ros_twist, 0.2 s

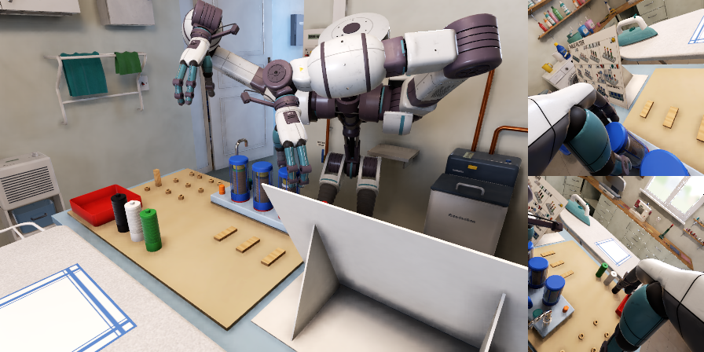R 576 -387 328, 0 0 -100, 100 0 0, 119, tips 21 -13 152, 30 130 154, 6 130 155. L 713 -49 161, 0 1 -100, -78 -63 0, 65, tips 21 -15 153, 30 -100 155, 6 -101 155. Base. Camera 1444 192 479, -85 -36 -38, -38 92 -2

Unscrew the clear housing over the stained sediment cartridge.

right_twist: {linear: {x: 0.000, y: 0.000, z: 0.000}, angular: {x: 0.00, y: 0.00, z: 0.00}}
right_gripper: {position: 0.119}
right_thumb: {thumb_x: 0.000, thumb_y: 0.000, thumb_z: 0.000}
right_index: {index_x: 0.000, index_y: 0.000, index_z: 0.000}
right_middle: {middle_x: 0.000, middle_y: 0.000, middle_z: 0.000}
left_twist: {linear: {x: -0.001, y: -0.002, z: 0.000}, angular: {x: -0.02, y: 0.01, z: -1.66}}
left_gripper: {position: 0.065}
left_thumb: {thumb_x: 0.000, thumb_y: 0.000, thumb_z: 0.000}
left_index: {index_x: 0.000, index_y: 0.000, index_z: 0.000}
left_middle: {middle_x: 0.000, middle_y: 0.000, middle_z: 0.000}
cmd_vel: {linear: {x: 0.000, y: 0.000}, angular: {z: 0.00}}
